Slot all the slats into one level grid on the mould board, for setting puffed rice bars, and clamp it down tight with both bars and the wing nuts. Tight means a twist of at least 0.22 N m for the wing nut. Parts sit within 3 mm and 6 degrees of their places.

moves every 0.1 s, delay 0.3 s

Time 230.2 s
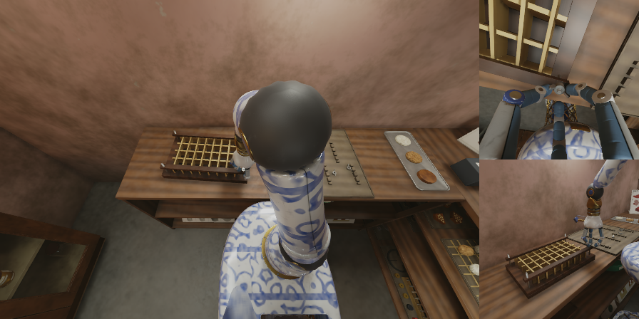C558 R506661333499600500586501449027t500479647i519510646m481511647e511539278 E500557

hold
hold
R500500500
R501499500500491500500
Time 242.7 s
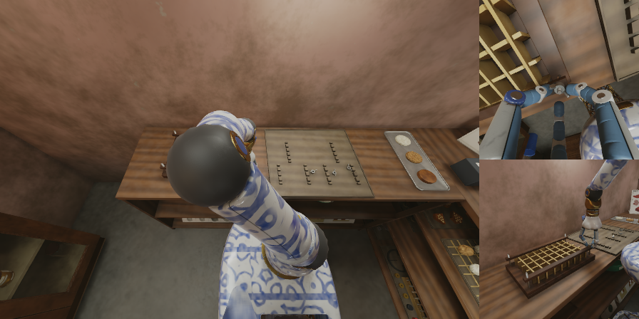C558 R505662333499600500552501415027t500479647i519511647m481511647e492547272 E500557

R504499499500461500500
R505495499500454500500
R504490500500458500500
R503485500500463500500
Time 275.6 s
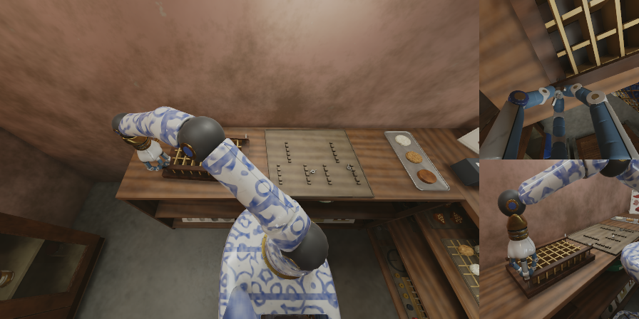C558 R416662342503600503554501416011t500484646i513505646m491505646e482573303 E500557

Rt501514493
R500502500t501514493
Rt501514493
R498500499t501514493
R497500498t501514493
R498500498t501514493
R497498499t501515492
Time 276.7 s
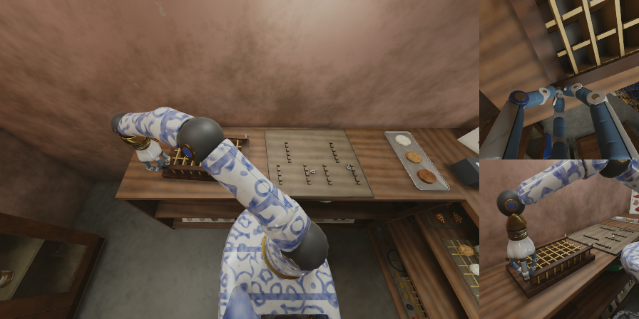C558 R416662342503600503554500416011t500485646i514506647m491505646e481574303 E500557

R500502500t501514493
R499502499t501514493
R498501499t501514493
R496500500t501514493
R499500500t501514493
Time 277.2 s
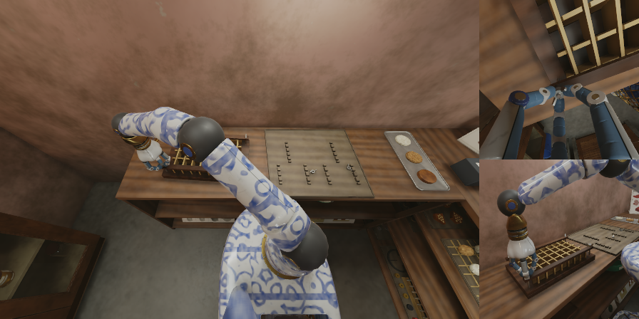C558 R416662342503600503554501416011t500485646i514506646m491505646e481573304 E500557

R500500500t501515492
Rt501513493
Rt501513493
Rt501513493
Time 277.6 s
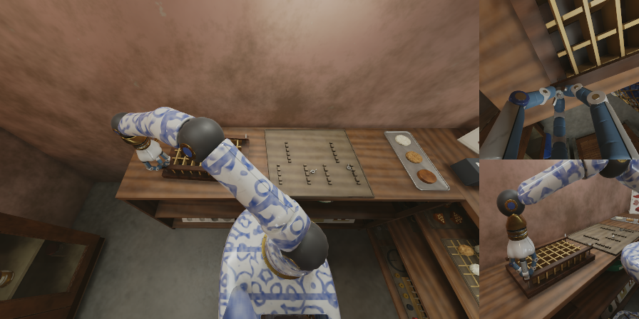C558 R416662342503600503554501416011t500486646i514506646m491506646e481573304 E500557

Rt501513493
Rt501513493
R499500500500513500500t501513493
R499501501500536500500t501513493
R499501502500553500500t501513493
R499501502500560500500t501514493
R499501503500561500500t501513493
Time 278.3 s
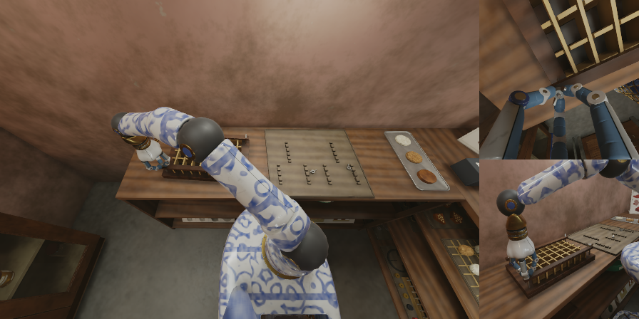C558 R416662342503600502533501406011t500485646i514506646m491506646e480574303 E500557

R500501503500561500500t501514493
R500501503500560500500t501513493
R501501503500561500500t501513493
R501501503500561500500t501513493i484488490e495499492
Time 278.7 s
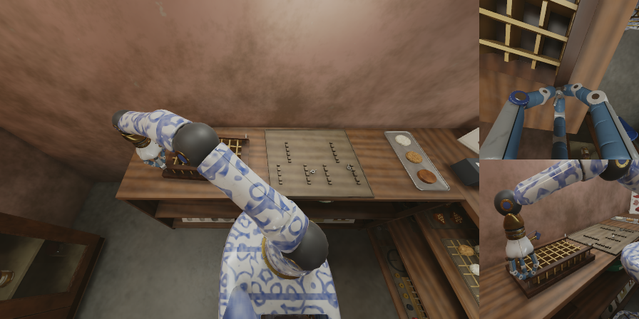C558 R415662343504600499449501414011t500485646i514505646m491506646e478576302 E500557

R502501503500562500500t501513493m505493496
R502501502500561500500t501514493
R502501502500560500500t501514493
R502501502500561500500t501514493m504494497
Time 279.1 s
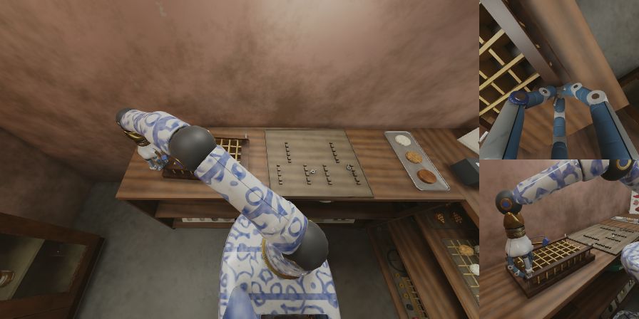C558 R415662344501600496401501486011t500485646i514505646m491506646e476575299 E500557

R502501501500561500500t501514493
R502501500500560500500t501514493m504494497
R502501500500561500500t501514493
R502501499500561499500t501514493e492499482
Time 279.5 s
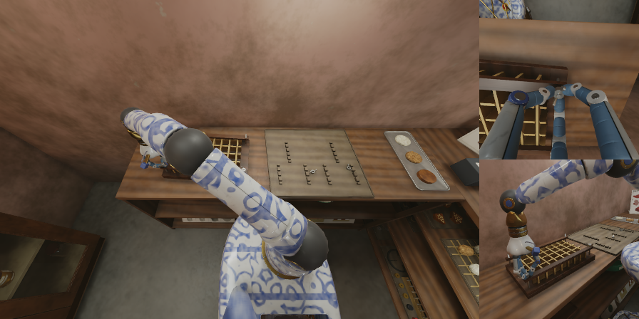C557 R416662344498600496425501566011t500485646i514505646m491506646e475573295 E500557

R502501499500561499500t501514493i484489490
R502501499501560500500t501514493
R501501499501561500500t501514493
R501501498500561500500t501514493
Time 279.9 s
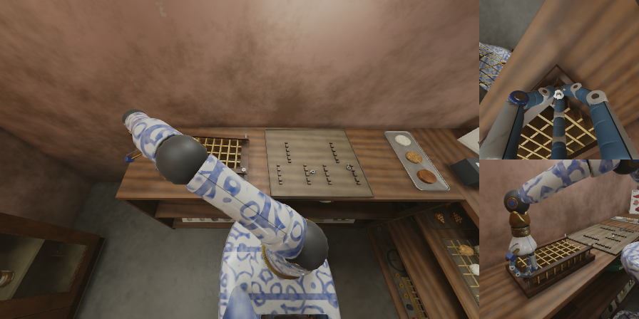C558 R417662344496600499504501600011t500485646i514505646m491505646e473572289 E500557

R500501498500560500500t501514493
R500501498500561499500t501514493e489511484
R499501499500560499500t501514493
R499501499500561500500t501514493
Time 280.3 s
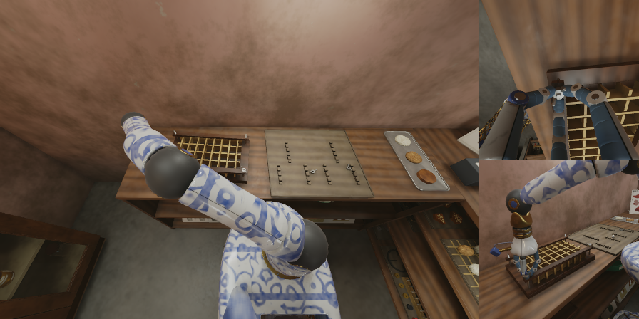C558 R417662343497600502580501560011t500485646i514505646m491505646e470573282 E500557

R499501499500561500500t501514493
R499501499500547499500t501514493
R499501500500524499500t501514493i485488490
R500501500t501514493
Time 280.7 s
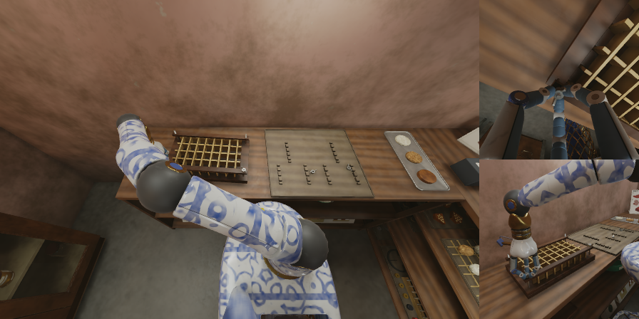C558 R417662342499600504597501476011t500485646i513506646m490505646e465578278 E500557

Rt501514493
Rt501514493
R501500500t501507497i492493496m503497499
R501498500t500499500i499500500m501500500
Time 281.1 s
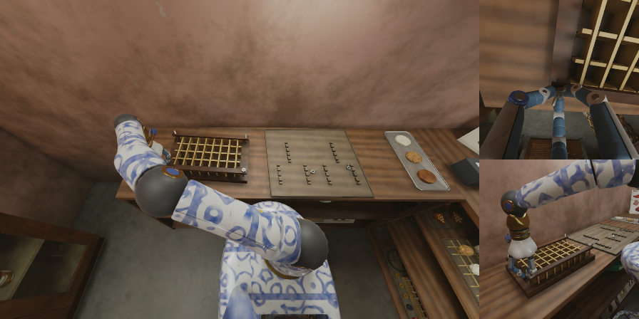C558 R417662342501600504590501456011t500485646i513506646m490505646e465580278 E500557

R500494500500496500500i501500500m499500500
R500489500500488500500t500499500i501501500m498501500
R502485500499474500500t500499499i502500499m498501499
R504487498496458500500t500497499i502500499m497502499e509488506
R505492498495447500500t500496500i505502499m493504500e509490509
R504496501497443500500i504503500
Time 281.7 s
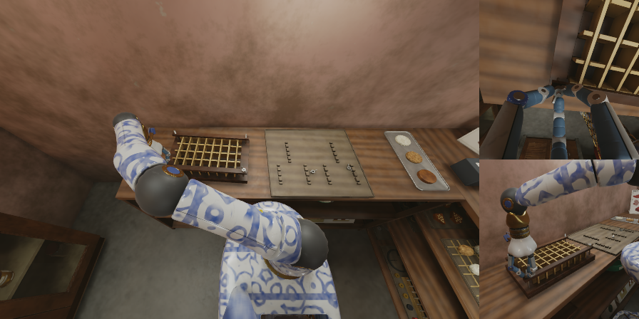C558 R417659342501600503595501468015t500483646i515508647m489506647e466577278 E500557

R503498503499442500500i502503501
R502499505500442500500
R502500505500443500500m499501500
R501500505500442500500
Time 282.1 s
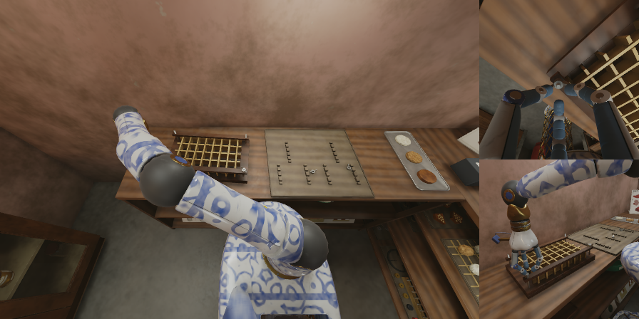C558 R418656342500600499591500542025t500479646i519510646m483509646e470573282 E500557

R499500504500442500500
R498500504499442500500e504501511
R497500504499442500500e503502510
R496500503500443500500
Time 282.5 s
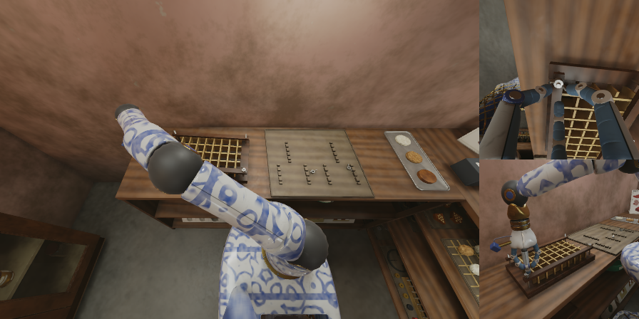C558 R419656344501600500529500596027t500479646i519511647m482511646e473571287 E500557

R496500503500443500500
R496500502500441500500
R496500501500441500500
R495499499500442500500
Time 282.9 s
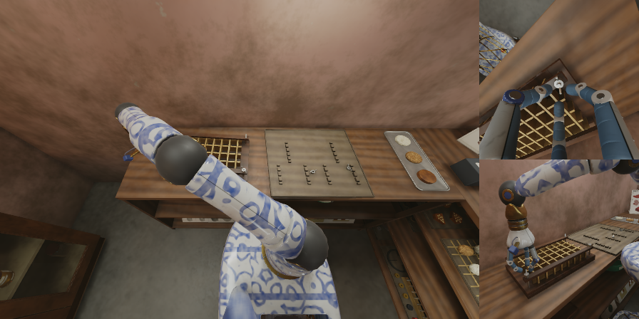C558 R417656345501600500449500586027t500479646i518511647m482511646e474572292 E500557

R496499499500443500500
R496500498499443500500
R497500497499441500500e503501505
R497500496500442500500
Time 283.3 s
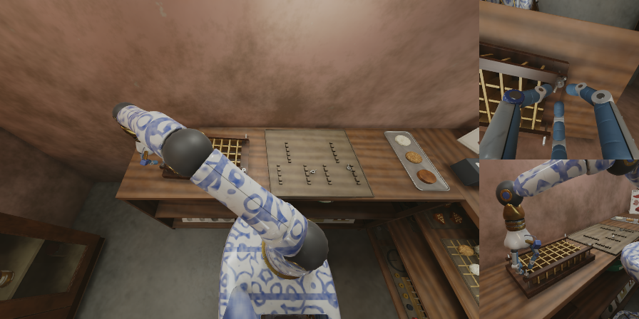C558 R415656345501600501402501518027t500479646i518511647m482511646e477573296 E500557

R498500494500442500500
R499501495500443500500
R500505495500442500500
R501511496500442500500
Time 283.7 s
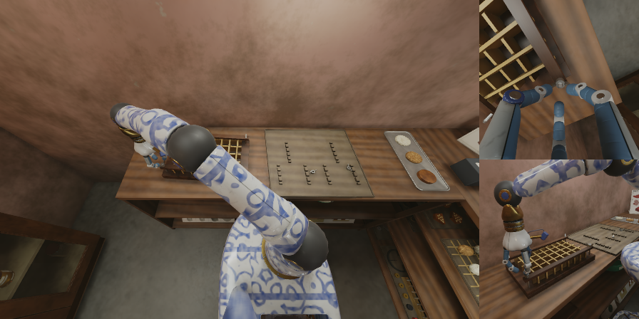C558 R414656344500600501421501438027t500479646i518511647m482511646e478573299 E500557

R501513497500468500500
R500509501500514501500
R500503504500548500500
R500501505500561500500
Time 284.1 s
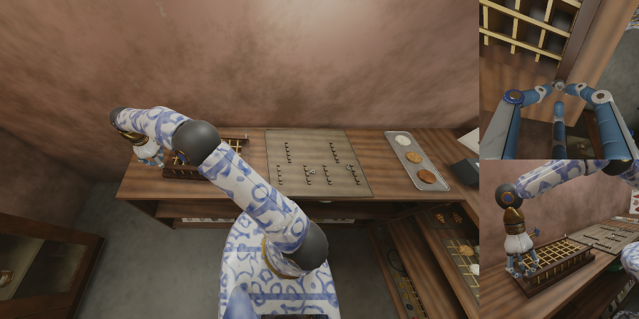C558 R414660342500600501490501401027t500479646i518511647m482511646e480573302 E500557

R500500505500561500500
R502499504500561500500i500500499e493502490
R503499504500561500500i499500499e493502491
R504500503500562500500e494501491
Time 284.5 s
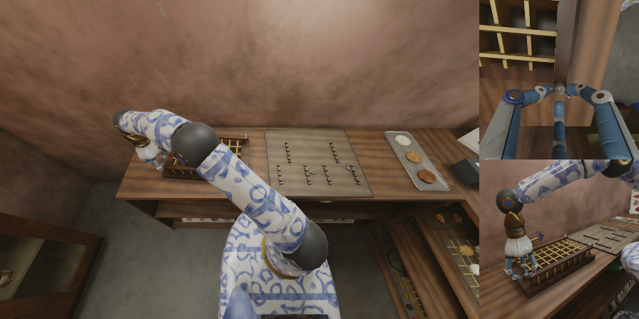C558 R414661344500600501431501427027t500479646i519511647m482511646e478574299 E500557

R505500503500562500500
R505499502500562500500
R505499500500562500500i498500499
R505500499501561500500
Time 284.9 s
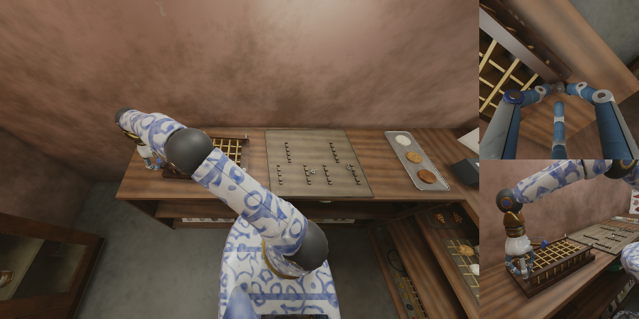C558 R415661345501600500400501508027t500479646i520511647m482511646e475574296 E500557

R505500498501561500500i497500499
R504499497500561500500
R504499496500562500500e493500486
R503500496500562500500i498500500e492502485
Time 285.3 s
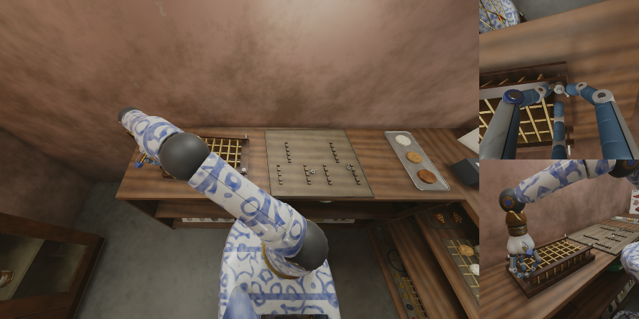C558 R417661346501600500443500582027t500479646i519510646m482511646e474573291 E500557

R501499497500535500500
R499498501500487500500
R498495504500452500500
R497493505500441500500i500500501
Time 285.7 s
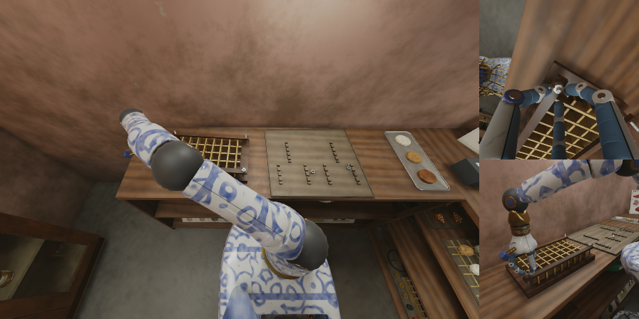C558 R419661344501600499526501597027t500478646i518511646m482511646e471574287 E500557

R496492504500439500500i501500500
R496492503500438500500
R496493501500438500500e504500509
R496495500500440500500e503501507
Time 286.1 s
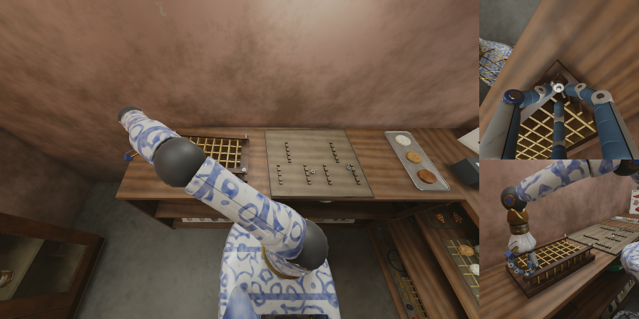C558 R417659345501600500463500593026t500479646i517511647m482511646e474573291 E500557

R495497499500439500500e503501508
R496499498500439500500
R496500497500439500500
R496500496500439500500
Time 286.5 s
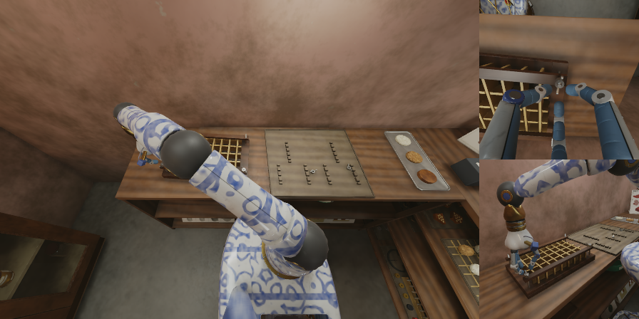C558 R416656346501600501404500529026t500479646i518511646m482511646e476573295 E500557

R498500496500439500500
R499500495500439500500
R500500494500439500500
R501500495500440500500
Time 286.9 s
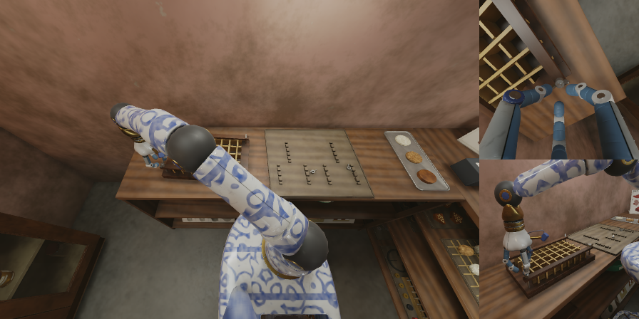C558 R414656344500600501417501444027t500479646i518511646m482511646e478573298 E500557

R503504495500439500500e506497505
R504511496500438500500
R502513498500465500500
R499508501500514500500
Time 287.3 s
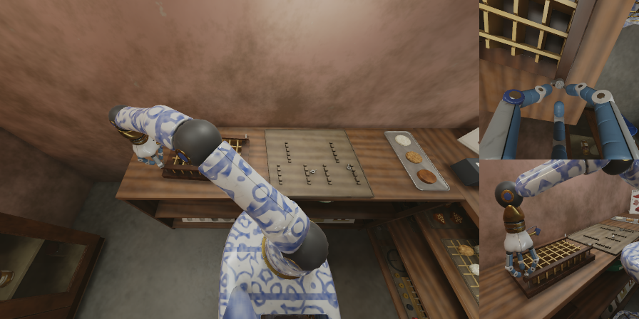C558 R414657342499600501490501400027t500479646i518511646m482511646e481571301 E500557

R497503503500548500500
R497501504500560500500
R499501505500562500500
R500500505500561500500
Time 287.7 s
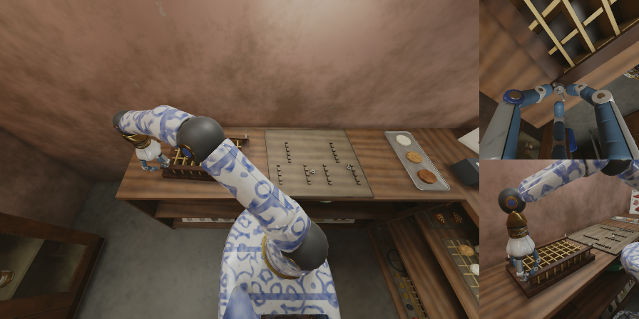C558 R415661342499600500511500401027t500479646i518511646m482511646e480573302 E500557

R501500505500561500500
R502500504500562500500e492501490
R503499504500561500500e493500489
R504500503500561500500
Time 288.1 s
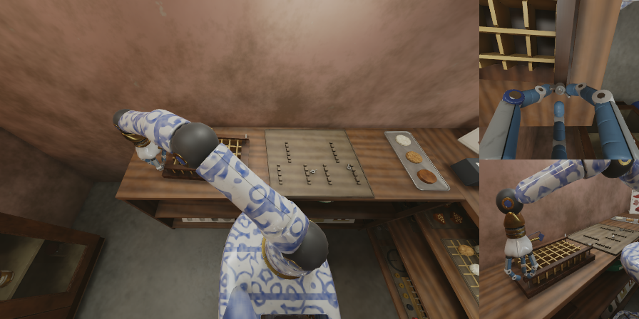C558 R414661344500600501430500429027t500479646i519510646m482511646e477574299 E500557

R505500502500562500500
R505500501500561500500
R505500500500562500500
R505500499500561500500i498501500
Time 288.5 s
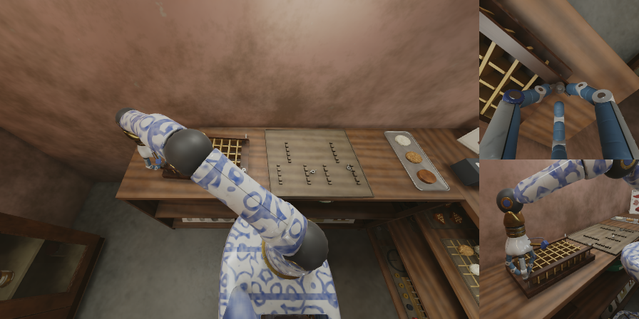C558 R415661345500600500400500510027t500478646i519510647m482511646e475574295 E500557

R505499498500562500500
R504499498500562500500e493501486
R503500497500562500500
R502500496500561499500t500501500
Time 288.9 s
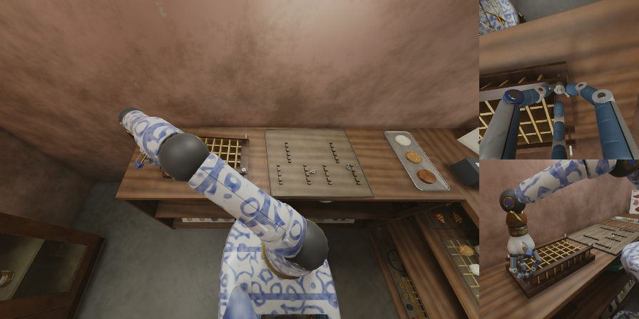C558 R417661345501600500445501584027t500478647i519511647m482511646e473573291 E500557

R502500496500548499500
R501500498500524500500
Rt500501500
Ri499499500
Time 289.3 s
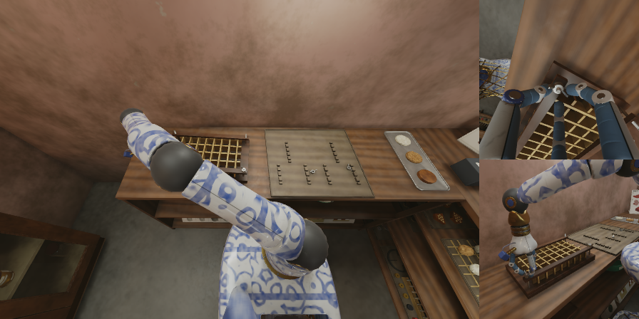C558 R419661344501600499530501596027t500478647i518511647m482511646e471574286 E500557

hold
R500499501500488500500
R499497503501466500500
R498495504501450500500
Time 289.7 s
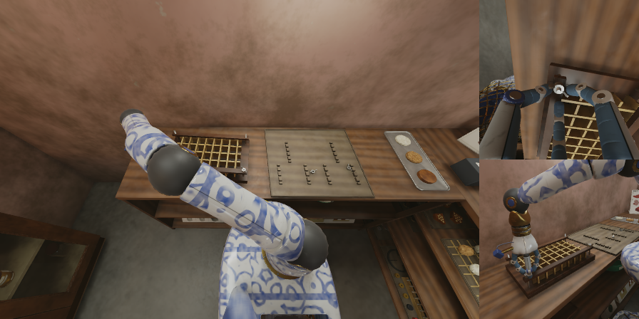C558 R419661344500600499541501591027t500479647i518511647m482511646e471574286 E500557

R497494504500444500500i501500500
R497493503500443500500e505499510
R496492503500443500500e504499508
R496492501500443500500
